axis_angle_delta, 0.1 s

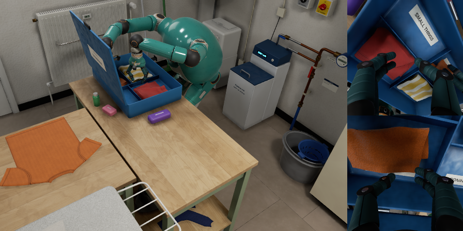R 623 39 864, 1 0 -100, -20 98 0, 41, tips 0 -30 146, 12 28 147, -12 29 147. L 539 241 946, 0 0 -100, 72 -69 0, 39, tips 0 29 146, 12 -27 147, -12 -28 147. Base. Camera 1241 1551 1925, -45 -62 -64, -82 56 4

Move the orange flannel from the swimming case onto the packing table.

right position: 0.0 0.0 0.0; rotation: 0.24 -0.14 -0.96 0.2; gripper: 4.1; thumb: 0.0 0.0 0.0; index: 0.0 0.0 0.0; middle: 0.0 0.0 0.0
left position: 0.0 0.0 0.0; rotation: 0.06 0.04 1.00 0.5; gripper: 4.0; thumb: 0.0 0.0 0.0; index: 0.0 0.0 0.0; middle: 0.0 0.0 0.0
base: 0.0 0.0 0.0
